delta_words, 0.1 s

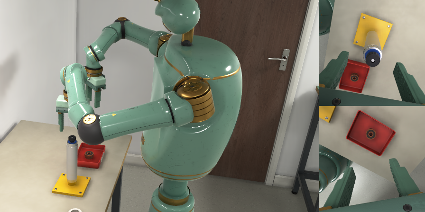R -199 785 1615, 0 100 0, -61 0 79, 54. L -240 790 1388, 0 100 0, -100 0 2, 71. Base. Camera 1056, 4 43 90, 100 -9 0

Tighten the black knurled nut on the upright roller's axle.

R near 1 tipaway 0 L right 13 up 22 near 46 tipaway 0 open 4 B500500500
